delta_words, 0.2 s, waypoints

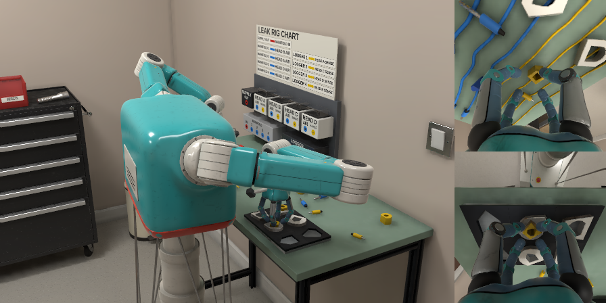R 131 708 1314, -1 100 -1, 31 1 95, 30, tips 0 -21 122, 22 0 123, 0 22 123, -21 0 123. L -59 705 1839, 0 100 1, 39 0 -92, 43, tips 0 28 123, 28 0 123, 0 -28 123, -28 0 123. Base. Camera 752, -1 35 94, 100 2 0

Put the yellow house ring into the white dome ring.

R right 22 up 10 near 17 tipaway 0 open 3t500498501i500500500m500501500r499500500 L left 2 down 4 near 13 cw 4 open 1t500500500i500500500m500500500r500500500 B500500500
